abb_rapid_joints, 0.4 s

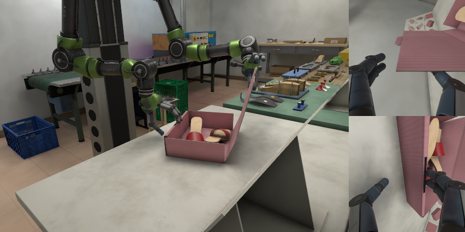R joints -16 -22 112 0 -91 -1, 390 -130 859, 60 19 -78, 74 23 63, 79, tips 0 -48 146, 12 47 146, -12 47 147. L joints 6 14 84 45 -82 -63, 651 73 1049, 50 -87 -4, -13 -2 -99, 90, tips 0 54 145, 12 -53 147, -12 -53 147. Torso joints 734. Base. Camera 924 -817 1213, -56 76 -34, 81 58 -4
T_ROB_R: MoveAbsJ [-16.2,-22.3,112.3,-0.2,-90.9,-1.3], vmax, fine, tool0;
T_ROB_R: g_MoveTo 78.5;
T_ROB_R: Set_thumb [0.0,-48.2,145.8];
T_ROB_R: Set_index [11.5,47.4,146.5];
T_ROB_R: Set_middle [-11.5,47.4,146.6];
T_ROB_L: MoveAbsJ [5.7,13.7,84.1,45.3,-81.9,-62.7], vmax, fine, tool0;
T_ROB_L: g_MoveTo 89.8;
T_ROB_L: Set_thumb [0.0,54.0,145.4];
T_ROB_L: Set_index [11.5,-52.7,146.5];
T_ROB_L: Set_middle [-11.5,-53.1,146.8];
Set_torso [734.0];
Set_base [0.0,0.0,0.0];

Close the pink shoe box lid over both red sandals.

T_ROB_R: MoveAbsJ [-16.2,-22.1,111.9,-0.2,-91.4,-1.4], vmax, fine, tool0;
T_ROB_R: g_MoveTo 63.7;
T_ROB_R: Set_thumb [0.0,-47.9,145.8];
T_ROB_R: Set_index [11.5,38.4,147.2];
T_ROB_R: Set_middle [-11.5,38.7,146.7];
T_ROB_L: MoveAbsJ [5.9,12.7,85.6,47.9,-90.2,-70.8], vmax, fine, tool0;
T_ROB_L: g_MoveTo 89.5;
T_ROB_L: Set_thumb [0.0,53.4,145.4];
T_ROB_L: Set_index [11.5,-53.0,146.5];
T_ROB_L: Set_middle [-11.5,-53.4,146.7];
